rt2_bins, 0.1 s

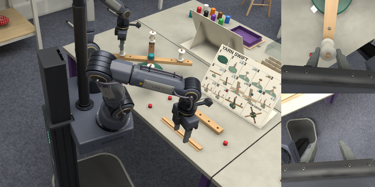R 207 -476 313, 0 0 -100, 0 -100 0, 58. L 319 350 176, 0 0 -100, -48 -88 0, 41. Base. Camera -362 -1153 1260, 36 66 -66, 90 -43 7

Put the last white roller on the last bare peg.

0 128 128 128 128 128 128 121 128 128 128 128 128 128 122 128 128 128
